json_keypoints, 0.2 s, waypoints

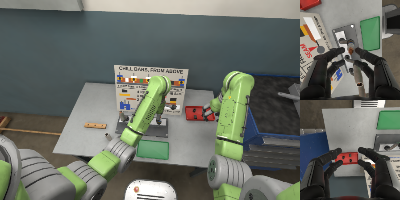R 464 -281 1041, 0 0 -100, -1 100 0, 39, tips 18 -27 146, 18 28 146, -18 28 147, -18 -27 146. L 483 -2 982, 0 0 -100, -96 27 0, 24, tips 19 20 147, 18 -20 146, -18 -20 147, -18 20 146. Base. Head 5 55. Camera 105 5 1666, 57 5 -82, 9 -100 0
{"right": {"points": [463.9, -281.5, 1160.7, 463.7, -310.9, 1040.7, 463.4, -251.9, 1040.8], "thumb": [18.1, -27.2, 146.2], "index": [18.4, 27.9, 146.4], "middle": [-18.4, 27.9, 146.6], "ring": [-18.4, -27.5, 146.4]}, "left": {"points": [482.5, -1.7, 1102.2, 462.0, 4.2, 982.1, 504.1, -7.6, 982.3], "thumb": [18.6, 19.5, 146.7], "index": [18.4, -20.2, 146.4], "middle": [-18.4, -20.2, 146.7], "ring": [-18.4, 19.8, 146.3]}, "base": [0.0, 0.0, 0.000], "head": [0.086, 0.959]}

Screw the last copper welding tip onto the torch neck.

{"right": {"points": [463.9, -281.6, 1160.7, 463.8, -311.1, 1040.6, 463.4, -251.8, 1040.7], "thumb": [18.1, -26.4, 146.1], "index": [18.4, 27.6, 146.4], "middle": [-18.4, 28.1, 146.6], "ring": [-18.4, -27.7, 146.4]}, "left": {"points": [479.6, -2.0, 1101.5, 458.3, 0.5, 981.4, 501.8, -4.2, 981.6], "thumb": [18.6, 19.3, 146.8], "index": [18.4, -20.3, 146.4], "middle": [-18.4, -20.1, 146.8], "ring": [-18.4, 19.8, 146.0]}, "base": [0.1, 0.0, 0.000], "head": [0.087, 0.959]}
